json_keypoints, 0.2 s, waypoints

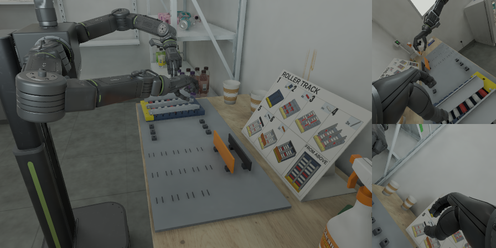R 508 -283 213, 62 16 -77, 74 21 64, 26, tips 13 20 104, 20 59 105, 5 59 105, -8 34 55, -18 33 50. L 513 31 197, -1 -6 -100, -5 100 -6, 59, tips 13 -4 105, 20 -75 106, 5 -75 105, -9 -34 56, -18 -33 50. Base. Camera 252 -1100 541, 25 85 -46, 96 -28 0
{"right": {"points": [434.0, -302.3, 305.4, 491.1, -287.9, 198.3, 525.4, -278.2, 227.9], "thumb": [12.6, 19.8, 104.4], "index": [20.0, 58.6, 105.2], "middle": [5.3, 58.9, 105.1], "ring": [-8.1, 34.3, 55.2], "little": [-18.2, 33.1, 49.8]}, "left": {"points": [513.7, 37.9, 317.3, 510.9, 70.4, 195.2, 514.9, -8.3, 199.7], "thumb": [12.8, -3.5, 104.6], "index": [19.8, -74.8, 105.6], "middle": [5.2, -75.2, 105.3], "ring": [-8.6, -34.0, 55.9], "little": [-18.2, -32.9, 50.0]}, "base": [0.0, 0.0, 0.000]}

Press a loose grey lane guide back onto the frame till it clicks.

{"right": {"points": [389.2, -275.0, 303.2, 458.5, -249.4, 205.8, 487.8, -238.7, 240.7], "thumb": [12.6, 19.3, 104.7], "index": [20.0, 58.1, 105.2], "middle": [5.2, 58.6, 105.8], "ring": [-8.1, 34.3, 54.8], "little": [-17.7, 33.2, 49.1]}, "left": {"points": [523.3, 1.5, 253.9, 522.6, 33.4, 131.7, 523.7, -45.2, 136.5], "thumb": [12.9, -3.3, 104.1], "index": [19.8, -74.9, 105.2], "middle": [5.2, -75.7, 105.3], "ring": [-8.7, -34.1, 56.0], "little": [-17.9, -32.7, 50.5]}}
